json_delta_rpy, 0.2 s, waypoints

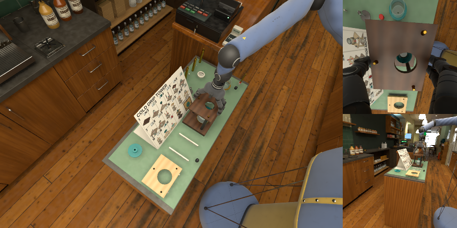R 656 -250 1047, 1 -1 -100, -100 0 -1, 142, tips 0 -84 177, 15 81 178, -15 81 179. Base. Camera 583 354 1910, 21 -43 -88, -83 -56 8

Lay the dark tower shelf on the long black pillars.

{"arm": {"position": {"x": 0.6, "y": -0.4, "z": -6.5}, "rotation": {"roll": 0.0, "pitch": -0.1, "yaw": 0.0}, "grip": 0.83, "thumb": {"thumb_x": 0.0, "thumb_y": 22.3, "thumb_z": 4.1}, "index": {"index_x": 0.0, "index_y": -19.3, "index_z": 3.5}, "middle": {"middle_x": 0.0, "middle_y": -19.7, "middle_z": 3.9}}}
